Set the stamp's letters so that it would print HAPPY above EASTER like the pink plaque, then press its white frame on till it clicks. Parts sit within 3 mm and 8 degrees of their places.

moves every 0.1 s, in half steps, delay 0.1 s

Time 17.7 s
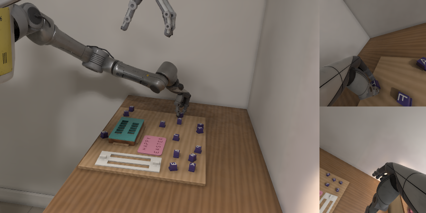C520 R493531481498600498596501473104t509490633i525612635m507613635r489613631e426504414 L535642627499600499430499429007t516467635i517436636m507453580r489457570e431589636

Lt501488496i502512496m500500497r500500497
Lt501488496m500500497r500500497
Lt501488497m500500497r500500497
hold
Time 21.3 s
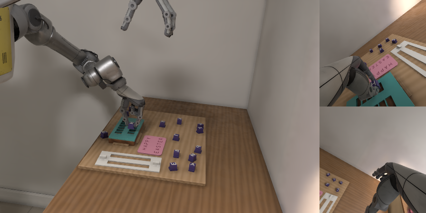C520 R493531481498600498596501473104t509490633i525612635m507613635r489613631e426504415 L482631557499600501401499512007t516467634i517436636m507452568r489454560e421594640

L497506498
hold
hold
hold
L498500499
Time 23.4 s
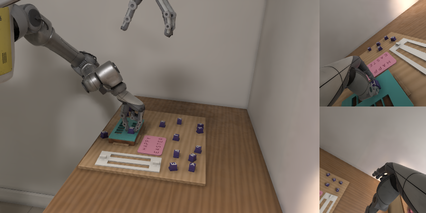C520 R492531481498600498596501473104t509490633i525612635m507613635r489613631e426504415 L483636557499600500401499512007t516467634i517436636m507452568r489454560e419596640

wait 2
L497496498
L497498498
L497500498
L497502501
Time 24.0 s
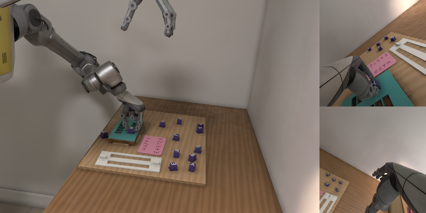C520 R493531481498600498596501473104t509490633i525612635m507613635r489613631e426504415 L483636557499600500401499512007t516467634i517436636m507452568r489454560e419596639

L497502501
L498502499
hold
L498502499
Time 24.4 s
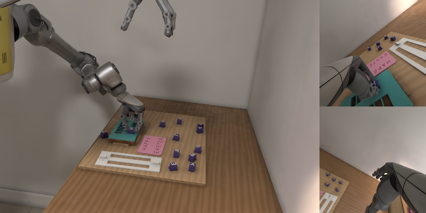C520 R492531481498600498596501473104t509490633i525612635m507613635r489613631e426504414 L483636557499600500401499512007t516467634i517436636m507452568r489454560e419597639

hold
L496502500
L498498499
hold
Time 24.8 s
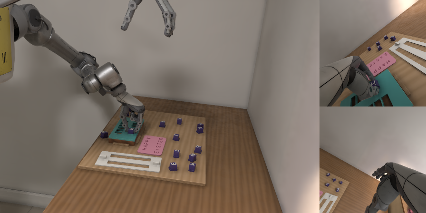C520 R492531481498600498596501473104t509490633i525612635m507613635r489613631e426504415 L483637557499600500401499512007t516467634i517436636m507452568r489454560e419597639

L498498499
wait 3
Lt501494498i501506498
L496498500t500501500i500501500
Li500499500
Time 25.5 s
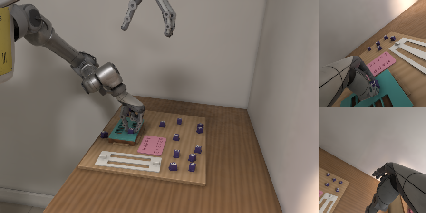C520 R493531481498600498596501473104t509490633i525612635m507613635r489613631e426504415 L483637557499600500401499512008t516468634i517436636m507452568r489454560e419597639

hold
Lt500501500i500499500
Li500499500
Lt499505500i499495500m500500501r500500501
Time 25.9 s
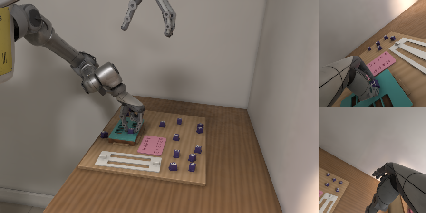C520 R493531481498600498596501473104t509490633i525612635m507613635r489613631e426504415 L482637557499600500401499512010t515469634i517434636m507452568r489454560e419597640

Li499491500m500499504r500502505
Lt500503500i499490499m500500505r500503507
Lt500499500i499492499m500501508r500503507
Li499498500r500501506
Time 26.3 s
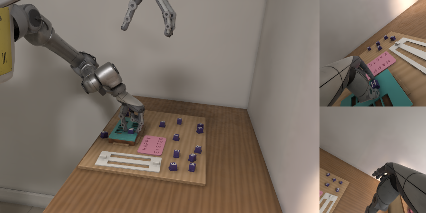C520 R493531481498600498596501473104t509490633i525612635m507613635r489613631e426504414 L482637557499600500401499512019t515473634i516425635m507451572r489456566e419597640

Li500502501m500500504
Lm500500502
L497498498i500503500m500500502r500500501
hold
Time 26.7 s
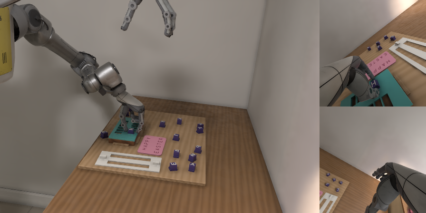C520 R493531481498600498596501473104t509490633i525612635m507613635r489613631e426504414 L482637557499600500401499512016t515472635i516426636m507453578r489457571e419597640

Lm499500502
Li500501500
hold
Lm500500501
L497492498i500502500
L497482498i500502499
L500468496500498500500
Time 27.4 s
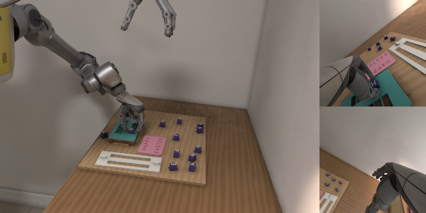C520 R493531481498600498596501473104t509490633i525612635m507613635r489613631e426504414 L482636557499600500401499512016t515472635i516427636m507453580r489457571e419597639

L504456489
L513454475502494501500i500499501
L526460460502488501500i500499501
L536470447500486500500
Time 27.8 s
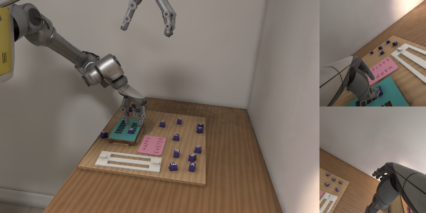C520 R492531481498600498596501473104t509490633i525612635m507613635r489613631e426504414 L485627553499600500400499508016t515472635i516427636m507453580r489457571e424596637

L541480443500488500500
L540486440500488500500
L539490439501490498500
L539492439501490498500e547502428
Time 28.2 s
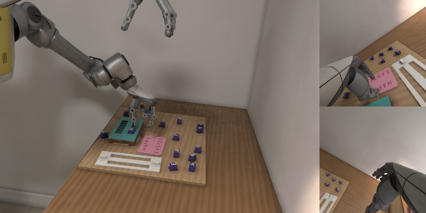C520 R493531481498600498596501473104t509490633i525612635m507613635r489613631e426504415 L494624541498600500400498498016t515472635i516426636m507453580r489457571e436599622

L540496440501490498500
L541496443501490498500
L539498442498492499500
L540500440498492499500
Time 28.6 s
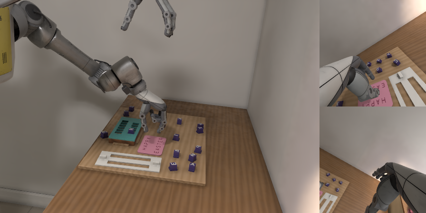C520 R493531481498600498596501473104t509490633i525612635m507613635r489613631e426504415 L503623528498600501400498491016t515472635i516426636m507453580r489457571e446599606

L540502440499490497500
L540506440499490497500e527490430
L537508441499490497500
L537510441499488497500
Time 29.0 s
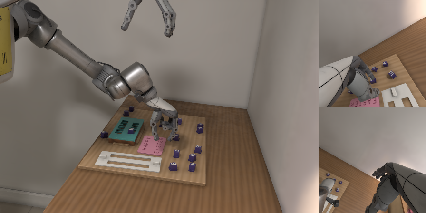C520 R493531480498600498596501473104t509490633i525612635m507613635r489613631e426504415 L513625515498600500401498484016t515472635i516427636m507453580r489457571e452598591

L536518443501484498500
L530526453501484498500
L519536467498488499500
L510540483498492499500
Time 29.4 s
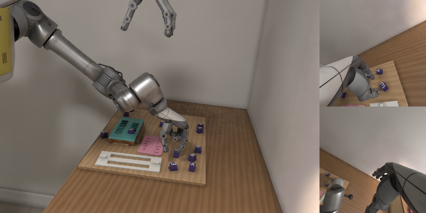C520 R493531480498600498596501473104t509490633i525612635m507613635r489613631e426504415 L521630504498600501404498473016t515472635i516427636m507453580r489457571e455597575

L503534495
L499522502
hold
hold
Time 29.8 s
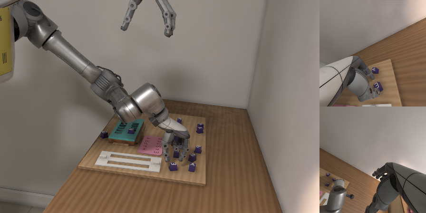C520 R492531480498600498596501473104t509490633i525612635m507613635r489613631e426504414 L522636502498600500404498471016t515472635i516427636m507453580r489457571e454599572

hold
L499500502
hold
L499502502
L498506503498498499500
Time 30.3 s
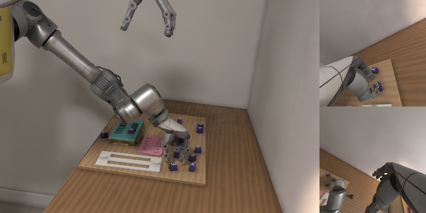C520 R492531480498600498596501473104t509490633i525612635m507613635r489613631e426504414 L522636502498600500404498471016t515472635i516427636m507453580r489457571e454599572

L498510503e503498499
L499510502
L499508502
L496508502
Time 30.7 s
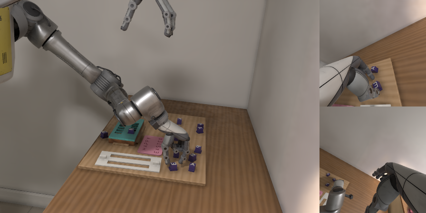C520 R492531480498600498596501473104t509490633i525612635m507613635r489613631e426504414 L522639503499600499405498470016t515472635i516427636m507453580r489457571e454599573

L496508502
L497510501
L498510499
hold
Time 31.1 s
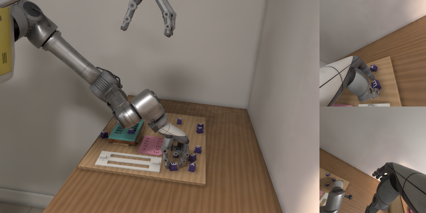C520 R492531480498600498596501473104t509490633i525612635m507613635r489613631e426504414 L522641503498600500405498470016t515472635i516427636m507453580r489457571e453600573

L497500501
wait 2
Lt501498500i500503500
Lt501494500i500506500
Li500507500
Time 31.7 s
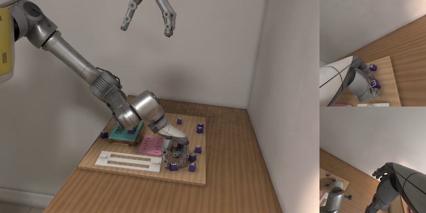C520 R492531480498600498596501473104t509490633i525612635m507613635r489613631e426504414 L522642503499600499405498470015t515471635i516427636m507453580r489457571e453601573

Lt501495500i500507500
Lt501495500i501507500
Lt500497499i500505499
Lt500493498i501508497m500500498r500500499
